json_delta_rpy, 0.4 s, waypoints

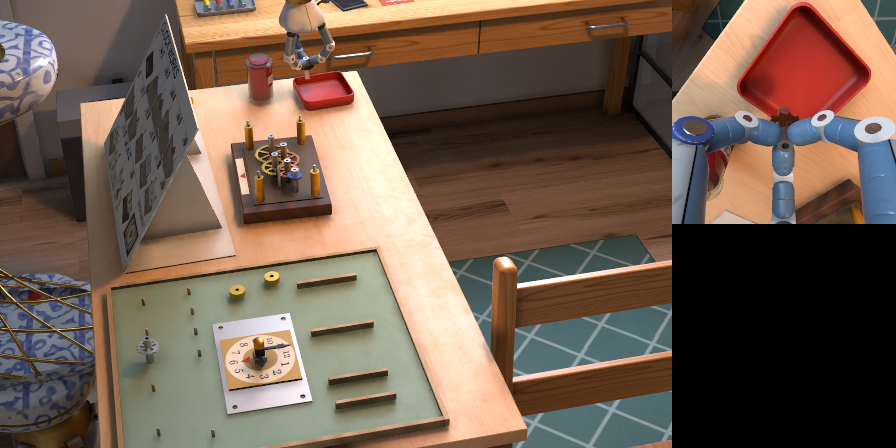R 730 4 80, 6 0 -100, 27 -96 1, 7, tips 0 -11 131, 10 6 132, -10 5 132. Base. Camera 430 -2026 1183, 14 79 -59, 98 -18 -2

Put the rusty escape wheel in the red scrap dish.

{"arm": {"position": {"x": 2.7, "y": 0.5, "z": -40.7}, "rotation": {"roll": 0.0, "pitch": -0.7, "yaw": -2.5}, "grip": 0.00, "thumb": {"thumb_x": 0.0, "thumb_y": 4.2, "thumb_z": -2.5}, "index": {"index_x": -8.1, "index_y": -4.5, "index_z": -5.8}, "middle": {"middle_x": 7.8, "middle_y": -4.1, "middle_z": -5.5}}, "base": {"forward": 0.0, "left": -0.1, "turn_left": 0.0}}
